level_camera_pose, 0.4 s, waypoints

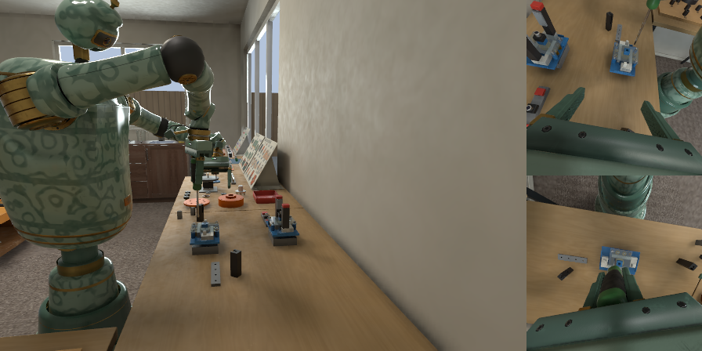R -203 205 958, -7 100 -4, -51 0 86, 29. L -184 277 1187, 8 71 -70, -99 0 -11, 100. Base. Camera 1216, 0 20 98, 100 -1 0
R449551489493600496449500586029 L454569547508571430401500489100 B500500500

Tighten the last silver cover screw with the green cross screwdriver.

R452551493499600492401500516000
